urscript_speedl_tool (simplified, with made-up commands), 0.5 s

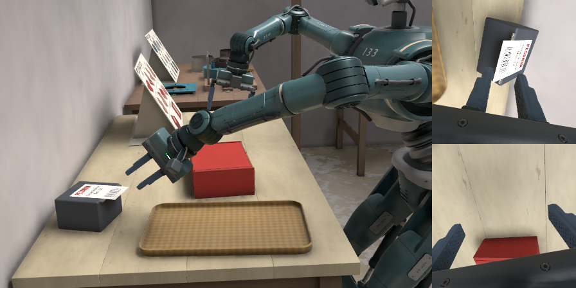R 22 394 1644, -24 97 -2, 97 24 7, 110. L -196 420 1129, -79 58 20, -57 -81 12, 30. Base. Camera 538, -1 30 96, 100 4 0

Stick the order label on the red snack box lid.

right: speedl(in_tool([0.000, 0.000, 0.000, 0.00, 0.00, 0.00]), a=5)
right: rq_move(0)
left: speedl(in_tool([0.000, 0.002, 0.034, -0.01, 0.00, 0.04]), a=5)
left: rq_move(185)
set_base([0.000, 0.000, 0.000])
